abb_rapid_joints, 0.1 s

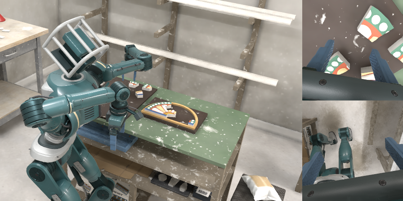R joints -9 128 37 119 -46 90 -135, 321 -265 1137, 0 0 -100, 0 -100 0, 110. L joints 96 41 96 83 84 81 -17, 124 703 903, 0 -1 -100, 96 28 0, 64. Torso joints 359. Base. Camera 609 -1355 1965, -13 86 -50, 98 20 8
T_ROB_R: MoveAbsJ [-9.4,127.9,37.3,118.6,-45.8,90.4,-135.2], vmax, fine, tool0;
T_ROB_R: g_MoveTo 110.0;
T_ROB_L: MoveAbsJ [96.4,40.7,95.6,83.4,83.7,81.3,-17.2], vmax, fine, tool0;
T_ROB_L: g_MoveTo 64.4;
Set_torso [358.6];
Set_base [0.0,0.0,0.0];

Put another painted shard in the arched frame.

T_ROB_L: MoveAbsJ [96.2,51.4,94.4,74.9,83.8,82.3,-4.0], vmax, fine, tool0;
Set_base [0.1,-0.1,0.0];
